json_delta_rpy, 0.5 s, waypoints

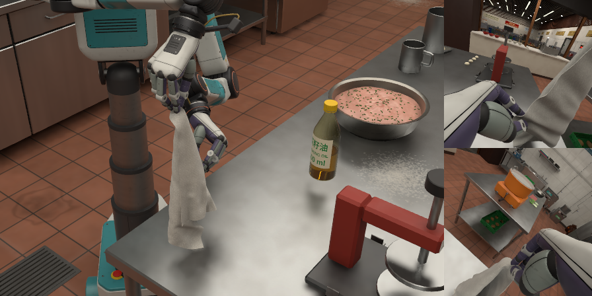R 592 148 364, -1 0 -100, 76 -64 0, 0, tips 16 46 119, 21 59 122, 4 57 122, -12 53 120, -28 56 107. L 514 194 155, 71 -41 -57, -50 -87 0, 0, tips 16 -43 123, 21 -58 122, 3 -50 124, -13 -48 120, -28 -50 106. Camera 1591 122 914, -83 10 -55, 11 99 1

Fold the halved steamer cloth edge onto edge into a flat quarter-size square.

{"right": {"position": {"x": 0.0, "y": -2.1, "z": 0.0}, "rotation": {"roll": 0.0, "pitch": 0.0, "yaw": 0.4}, "thumb": {"thumb_x": 0.5, "thumb_y": 7.4, "thumb_z": -3.6}, "index": {"index_x": -0.6, "index_y": -9.7, "index_z": -3.0}, "middle": {"middle_x": 0.2, "middle_y": -2.1, "middle_z": -0.9}, "ring": {"ring_x": 0.0, "ring_y": -0.1, "ring_z": 0.0}, "little": {"little_x": 0.4, "little_y": 0.7, "little_z": 0.3}}, "left": {"position": {"x": -6.1, "y": 8.8, "z": 10.6}, "rotation": {"roll": 1.9, "pitch": 2.7, "yaw": -1.2}, "thumb": {"thumb_x": -0.9, "thumb_y": -2.8, "thumb_z": -1.0}, "index": {"index_x": 0.0, "index_y": 0.8, "index_z": -0.6}, "middle": {"middle_x": 0.8, "middle_y": 2.0, "middle_z": -0.6}, "ring": {"ring_x": 0.0, "ring_y": 0.1, "ring_z": 0.0}, "little": {"little_x": 0.1, "little_y": -0.2, "little_z": -0.4}}}
